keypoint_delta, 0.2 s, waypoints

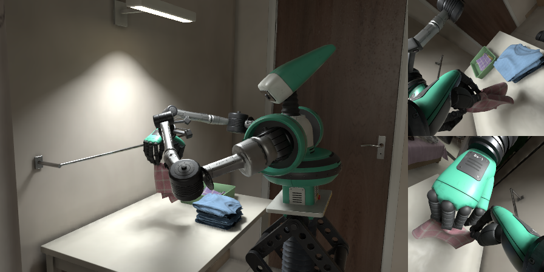R -186 333 1449, -2 100 -2, -48 -3 -88, 0, tips 15 40 124, 22 51 126, 7 50 126, -12 47 122, -28 49 109. L -114 332 1415, -17 97 15, -48 5 -88, 0, tips 13 -43 124, 18 -57 125, 2 -50 125, -12 -47 122, -28 -49 110. Base. Camera 1414, 0 15 99, 100 -1 0

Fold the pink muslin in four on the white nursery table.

R500498501500501501500501501t505538478i497478489m498488494r500500500l500501500 L501499501499500499499500499t505484491i502507497m501497498r499491501l498491500 B500500500
